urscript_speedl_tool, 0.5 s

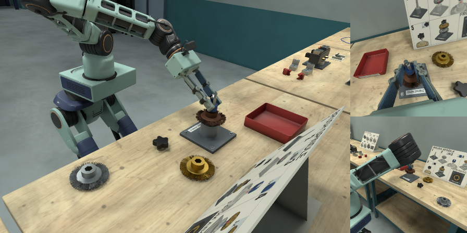R 136 366 715, 62 62 -49, -62 0 -78, 30. Base. Camera 497, 3 51 86, 100 -6 0

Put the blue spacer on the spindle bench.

speedl(in_tool([0.106, -0.004, -0.082, 0.00, 0.00, 0.00]), a=5)
rq_move(255)
set_base([0.000, 0.000, 0.000])
